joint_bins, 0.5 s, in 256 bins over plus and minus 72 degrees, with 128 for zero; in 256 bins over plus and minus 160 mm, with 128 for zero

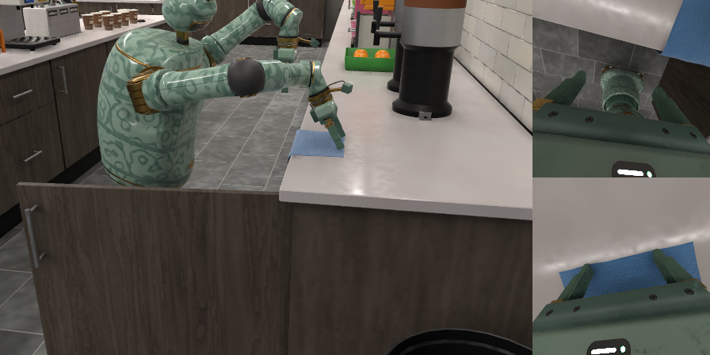R joints 124 25 -104 96 101 -86 100, 646 -93 887, 47 0 -88, 0 -100 0, 100. L joints 148 30 -105 109 156 -103 105, 462 108 994, 0 0 -100, 0 -100 0, 110. Torso joints 158. Camera 659 -1584 1366, -14 91 -38, 99 16 1

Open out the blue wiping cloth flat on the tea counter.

120 114 134 91 130 131 104 231 128 128 128 128 128 128 128 255 128
